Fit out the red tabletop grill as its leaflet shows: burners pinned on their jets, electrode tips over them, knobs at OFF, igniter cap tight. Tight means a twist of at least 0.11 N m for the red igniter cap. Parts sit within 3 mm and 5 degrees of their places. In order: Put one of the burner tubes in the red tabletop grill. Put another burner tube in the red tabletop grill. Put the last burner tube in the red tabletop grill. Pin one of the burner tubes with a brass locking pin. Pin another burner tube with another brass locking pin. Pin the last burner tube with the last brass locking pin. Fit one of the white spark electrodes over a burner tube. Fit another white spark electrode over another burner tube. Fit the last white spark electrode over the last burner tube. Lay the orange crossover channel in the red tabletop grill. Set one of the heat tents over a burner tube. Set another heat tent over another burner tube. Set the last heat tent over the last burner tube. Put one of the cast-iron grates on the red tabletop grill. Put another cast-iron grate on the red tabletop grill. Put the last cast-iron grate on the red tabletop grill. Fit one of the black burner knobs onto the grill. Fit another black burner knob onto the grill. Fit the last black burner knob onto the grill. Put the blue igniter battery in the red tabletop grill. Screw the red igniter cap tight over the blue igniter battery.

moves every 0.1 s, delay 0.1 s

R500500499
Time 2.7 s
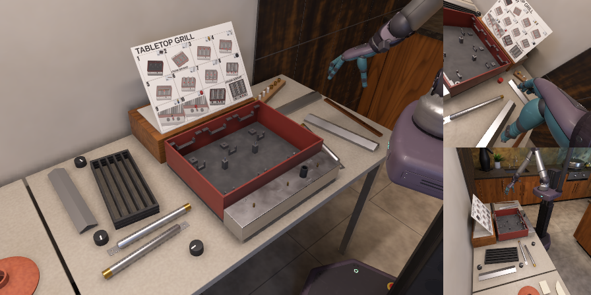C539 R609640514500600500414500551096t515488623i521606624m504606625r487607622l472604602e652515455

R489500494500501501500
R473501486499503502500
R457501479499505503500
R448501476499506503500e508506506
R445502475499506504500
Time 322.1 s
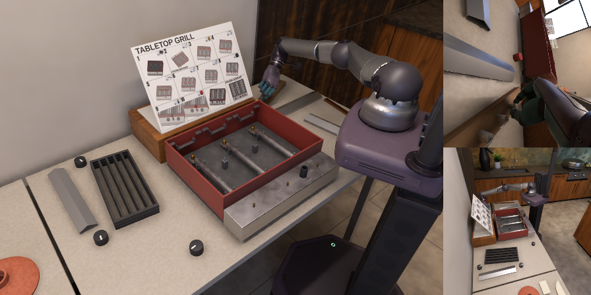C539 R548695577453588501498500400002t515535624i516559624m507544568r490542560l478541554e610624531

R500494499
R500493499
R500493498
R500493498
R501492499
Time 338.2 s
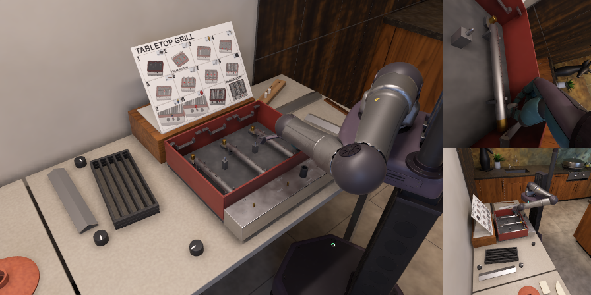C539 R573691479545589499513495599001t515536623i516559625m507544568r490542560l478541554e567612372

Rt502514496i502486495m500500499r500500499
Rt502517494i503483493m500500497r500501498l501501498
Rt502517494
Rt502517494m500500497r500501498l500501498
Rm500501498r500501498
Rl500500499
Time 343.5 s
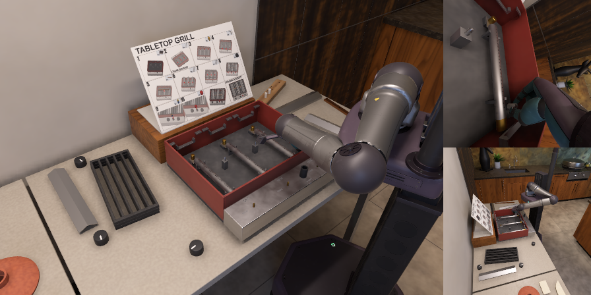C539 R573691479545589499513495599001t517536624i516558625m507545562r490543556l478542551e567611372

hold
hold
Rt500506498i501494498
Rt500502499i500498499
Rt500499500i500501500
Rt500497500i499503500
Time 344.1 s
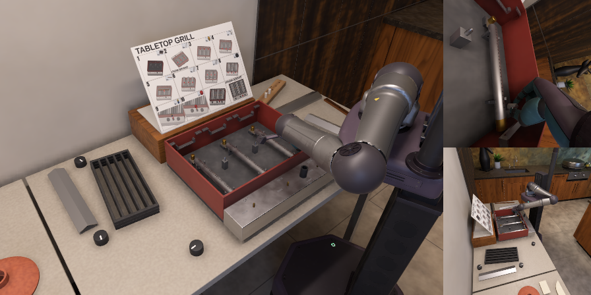C539 R573691479545589499513495599002t516535624i516558625m507545562r490543556l478542551e567611372

Ri500503500
hold
Rt500499500i500502500m500500502r500499502l500499501
Rt500498500m500499507r500497503l500499504
Rt499498501i499502500m500499505r500498506l500499503
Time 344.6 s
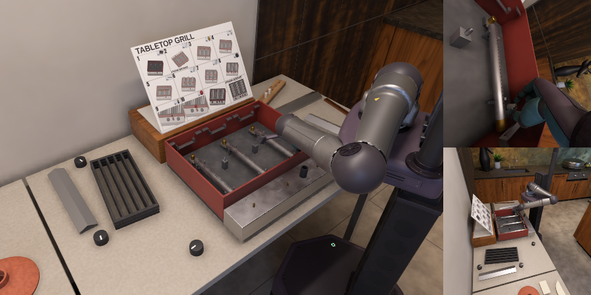C539 R573691479545589499513494599006t516532624i516562625m507545563r490542557l478541552e567611372

Rt499498501m499499508r500499504l501499505
Rl500500503
Rm499500505r500501504l500500503
Rl500500502
Rm500500502r500500502
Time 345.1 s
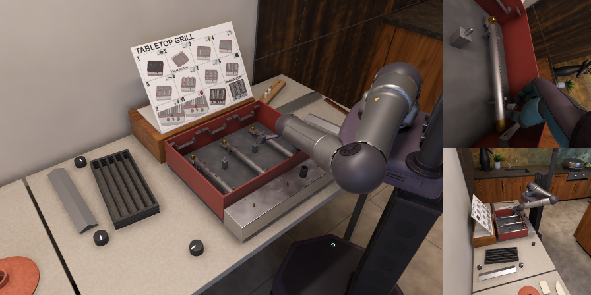C539 R573691479545589499513494599009t515530625i515564625m506543572r490541562l478540557e567611372

Rr500500502
Rr500499501l501500501
hold
R501501501r500499501l500499501
Rl500499501
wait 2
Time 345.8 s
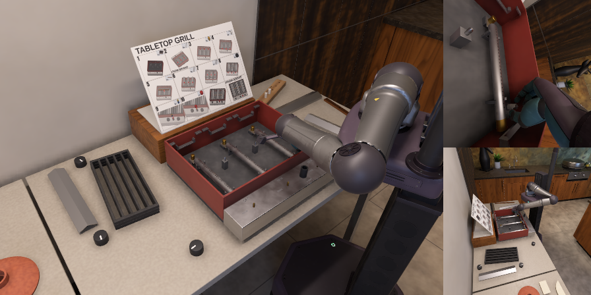C539 R573691479545589499513494599009t515530625i515564625m506543574r490540566l479539560e567611372

R501500500
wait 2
Rt500505500i501496500
hold
Rt500505500i501496500
Rt500505500i500496500
Rt500505500i500496500
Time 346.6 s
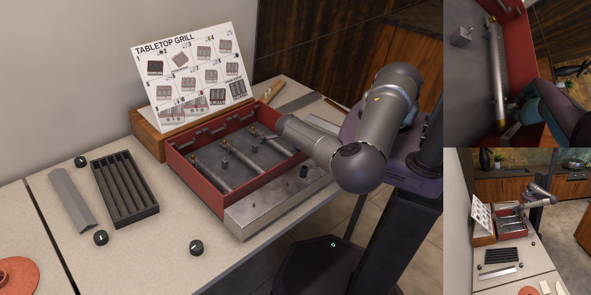C539 R573691479545589499513494599003t515534625i516561625m506543574r490540566l479539560e567611372

Rt500501500i500499500
Rt501505498i501495498m500500499r500501499l500500499
Rt501509497i501492497m500500497r500500497l501500497
hold
Rt501510497i501492498m500500497r500500497
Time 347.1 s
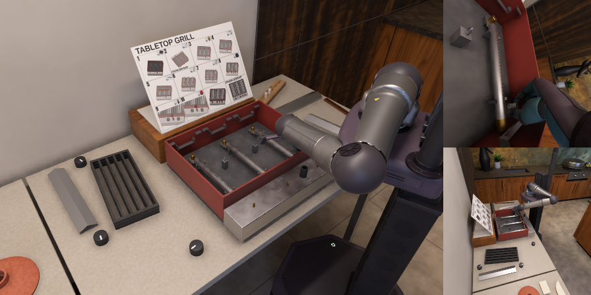C539 R573691479545589499513495599000t515536625i516559625m506543572r490540564l479539558e567611372

Rm500500497r500500497l501501497
Rm500500497r500500497
Rm500500497r500500497
Ri501492497m500500497r500500497l500500498
hold
R501500501500498500500m500500497r500501497l500500498
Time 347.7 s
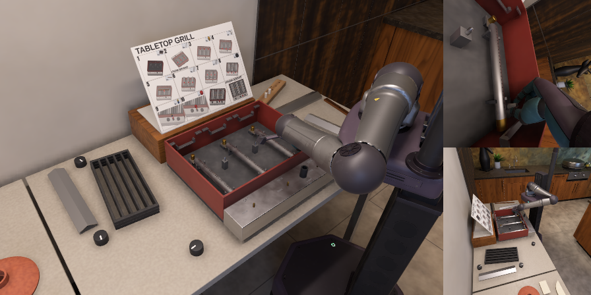C539 R573691479545589499513495599000t515536625i516559625m506544567r490540559l479540554e567611372

R500500501500496500500
R501500500500495500500m500500497l500501498
R501500500500495500500
R501500500500494500500m500501498r499501499
R501500500500494500500e504492497
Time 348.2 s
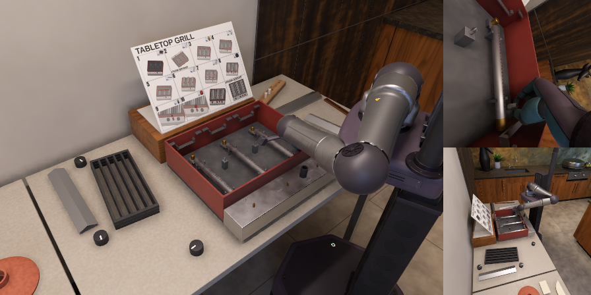C539 R573691479545589501508494600000t515536625i516559625m506544564r490541557l479541551e568611371

R501500500500495500500r500501499l500501500e501490499
R500500501500496501500e498487500
R500500501500497501500e498491501
Rr499501499e500495500
R501500501500499500500
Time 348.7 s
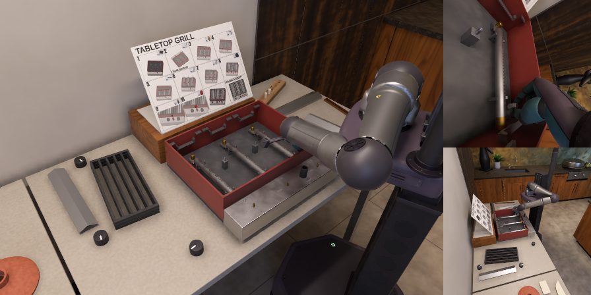C539 R573691479544589504502495600001t515536625i516559625m506545563r490542556l478542551e568607371

hold
hold
Rt501507498i501494498
Rt500502499i500498499
Rt500499500i500501500
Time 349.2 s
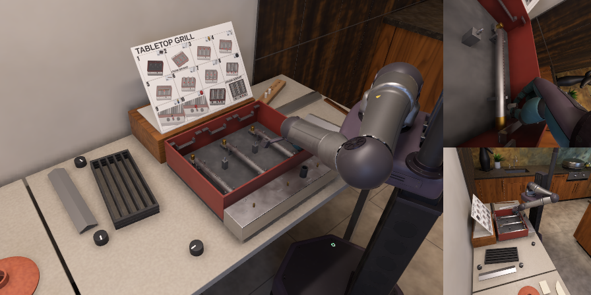C539 R573691479545589504501494600001t515536625i516559625m506545563r489543556l478542551e568607371

Rt500497500i500503500
Rt500496500i499505500
hold
Ri499501500
Rt500498500m500500502r500498503l500500502
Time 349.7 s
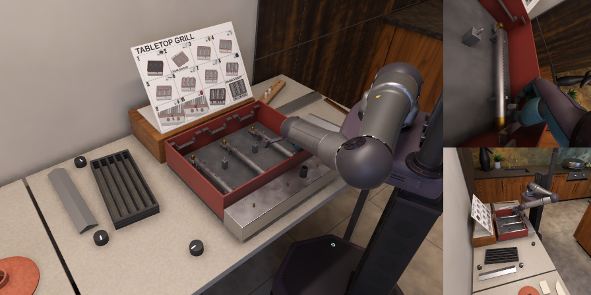C539 R573691479545589504501494600008t514531625i515564625m506545563r489543556l478542551e568607371

Ri500499500r501497503l500500503
Rt501498500
Rm500500502r500500502
Rt500497500m500500502l500499501
Rt500497500
Rm500500502r500501501
Rm500500502l501499501
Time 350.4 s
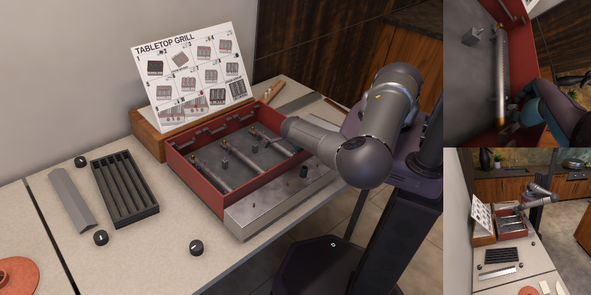C539 R573691479545589504501494600008t516531624i515563625m507544566r490541560l478541555e568607371

R501499500500502500500
R501499500500506500500t499497501
R501499501500509500500m500499501
R501500501500509500500t498496501
R501500501500507500500
R501500501500505500500
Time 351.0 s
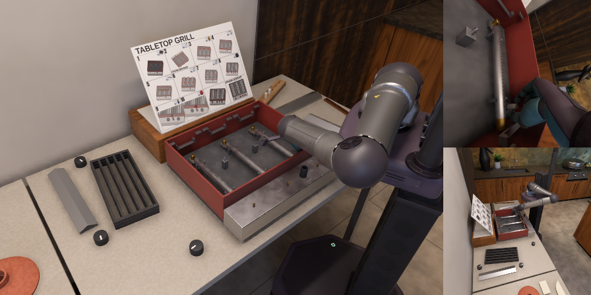C539 R573691479545589501509495599010t515529625i515563625m507543568r490541561l478540555e566608372

Rt499499500
hold
Rt500500499
Rt500501499
hold
Rt500501500
Rt500504500i500496500m499500506r500499505l500499504
hold
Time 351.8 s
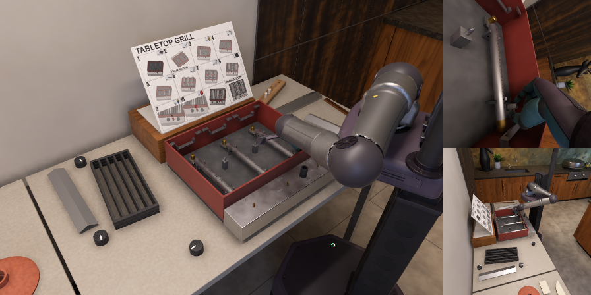C539 R573691479545589499513494599010t514529624i515563625m507543568r490541561l478540555e565608373

Rt500504500i500496500
Rt500504500i500495500r500500502
hold
Rt500504500i500495500
Rt501503499i501496498m500500499r500500499
